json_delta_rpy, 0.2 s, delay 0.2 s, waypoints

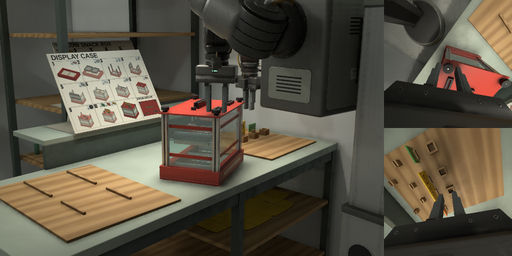R 642 -318 147, 0 0 -100, -100 0 0, 20. L 344 122 232, 0 0 -100, 83 56 0, 34. Base. Camera -587 957 454, 76 -61 -22, -63 -78 0

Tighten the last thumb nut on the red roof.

{"right": {"position": {"x": 0.5, "y": 0.2, "z": 0.5}, "rotation": {"roll": -0.1, "pitch": -0.1, "yaw": 0.2}}, "left": {"position": {"x": 0.7, "y": -0.6, "z": -3.8}, "rotation": {"roll": 0.0, "pitch": 0.0, "yaw": 4.4}}}
